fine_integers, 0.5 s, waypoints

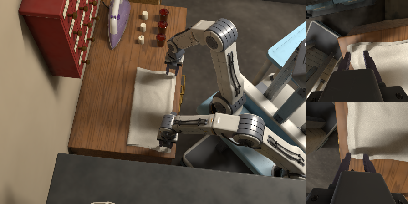R 308 -496 36, 1 -1 -100, 64 -76 1, 30. L 565 -234 34, 0 0 -100, 65 -76 0, 31. Camera 926 70 1440, -29 -32 -90, -78 63 2
30766,-49639,3635,29424,10755,92,2994,56546,-23371,3444,29481,10819,-25,3147

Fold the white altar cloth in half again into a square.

30820,-50828,5542,30497,7402,89,3494,55091,-24937,5659,30530,7350,-20,3147
